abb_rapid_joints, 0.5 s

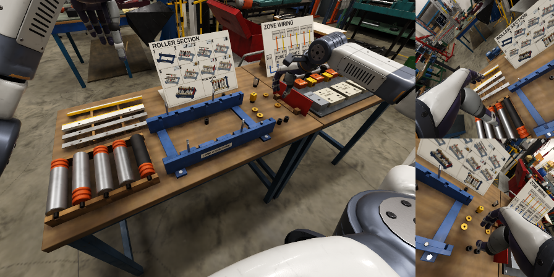R joints 75 85 -69 87 80 -59 14, 543 -574 167, 0 0 -100, 99 -17 0, 35, tips 15 22 124, 23 71 125, 7 72 125, -10 40 66, -21 39 60. L joints 95 -5 -45 66 37 -111 47, 622 -51 391, 0 0 -100, -100 0 0, 96, tips 15 12 123, 21 -106 124, 4 -106 125, -13 -107 122, -28 -104 102. Torso joints 686. Base. Camera 121 -36 548, 61 -31 -72, -45 -89 0
T_ROB_R: MoveAbsJ [74.8,85.0,-69.1,87.3,80.0,-59.4,13.6], vmax, fine, tool0;
T_ROB_R: g_MoveTo 34.6;
T_ROB_R: Set_thumb [14.7,21.9,124.3];
T_ROB_R: Set_index [23.5,71.2,125.4];
T_ROB_R: Set_middle [6.7,71.7,125.0];
T_ROB_R: Set_ring [-10.2,40.0,66.4];
T_ROB_R: Set_little [-21.1,38.9,59.6];
T_ROB_L: MoveAbsJ [94.6,-5.5,-45.3,65.7,37.1,-110.9,47.0], vmax, fine, tool0;
T_ROB_L: g_MoveTo 96.0;
T_ROB_L: Set_thumb [15.0,12.0,123.1];
T_ROB_L: Set_index [21.1,-105.6,124.2];
T_ROB_L: Set_middle [4.0,-106.2,125.3];
T_ROB_L: Set_ring [-12.6,-106.9,121.5];
T_ROB_L: Set_little [-28.2,-104.4,102.2];
Set_torso [685.8];
Set_base [0.0,0.0,0.0];

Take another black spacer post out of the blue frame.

T_ROB_R: MoveAbsJ [75.4,71.3,-67.6,94.9,56.0,-76.8,55.2], vmax, fine, tool0;
T_ROB_R: g_MoveTo 34.7;
T_ROB_R: Set_thumb [14.9,21.7,124.3];
T_ROB_R: Set_index [23.2,71.2,125.4];
T_ROB_R: Set_middle [6.6,72.1,125.0];
T_ROB_R: Set_ring [-10.2,39.9,66.2];
T_ROB_R: Set_little [-21.3,39.4,59.2];
T_ROB_L: MoveAbsJ [93.6,-5.2,-45.6,66.7,36.9,-110.7,47.4], vmax, fine, tool0;
Set_torso [692.7];
